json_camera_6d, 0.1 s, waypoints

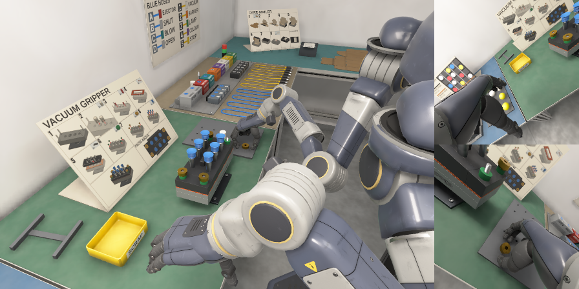R 106 4 1021, 0 82 57, -96 -15 22, 39, tips 15 20 124, 24 75 125, 7 74 125, -10 41 62, -21 39 58. L -31 195 439, 0 82 58, 92 23 -32, 96, tips 15 12 123, 21 -106 124, 4 -106 125, -13 -107 122, -28 -104 102. Base. Camera 1411, 0 -82 -57
{"right": {"position": [0.106, 0.004, 1.021], "rotation": [-0.266, 0.553, -0.789, -0.964, -0.154, 0.217], "gripper": 0.039, "thumb": [0.015, 0.020, 0.124], "index": [0.024, 0.075, 0.125], "middle": [0.007, 0.074, 0.125], "ring": [-0.010, 0.041, 0.062], "little": [-0.021, 0.039, 0.058]}, "left": {"position": [-0.031, 0.195, 0.439], "rotation": [0.395, -0.528, 0.752, 0.919, 0.228, -0.323], "gripper": 0.096, "thumb": [0.015, 0.012, 0.123], "index": [0.021, -0.106, 0.124], "middle": [0.004, -0.106, 0.125], "ring": [-0.013, -0.107, 0.122], "little": [-0.028, -0.104, 0.102]}, "base": [0.000, 0.000, 0.000]}

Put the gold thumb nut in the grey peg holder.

{"right": {"position": [0.105, 0.003, 1.021], "rotation": [-0.266, 0.553, -0.789, -0.964, -0.154, 0.218], "gripper": 0.015, "thumb": [0.016, 0.038, 0.120], "index": [0.023, 0.066, 0.124], "middle": [0.006, 0.065, 0.123], "ring": [-0.010, 0.040, 0.062], "little": [-0.021, 0.040, 0.056]}, "left": {"position": [-0.031, 0.195, 0.439], "rotation": [0.395, -0.527, 0.752, 0.919, 0.228, -0.323], "gripper": 0.096, "thumb": [0.015, 0.012, 0.123], "index": [0.021, -0.106, 0.124], "middle": [0.004, -0.106, 0.125], "ring": [-0.013, -0.107, 0.122], "little": [-0.028, -0.104, 0.102]}, "base": [0.001, 0.001, 0.000]}
